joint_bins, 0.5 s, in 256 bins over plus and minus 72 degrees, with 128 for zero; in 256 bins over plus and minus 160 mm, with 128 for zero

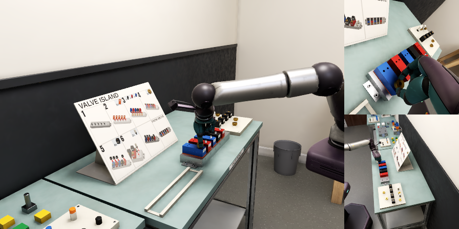R joints -90 57 -51 54 4 87 99, 370 501 84, 1 0 -100, 72 -70 1, 7, tips 10 32 123, 16 64 125, 7 45 63, -10 43 56, -22 42 51. Torso joints 549. Base. Camera -297 1109 472, 77 -56 -29, -60 -80 -3

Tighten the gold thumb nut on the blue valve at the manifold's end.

128 128 128 128 128 128 128 61 124 101 135 126 154 135 128 127 134 128 127 131 127 128 129 128 128 128 128
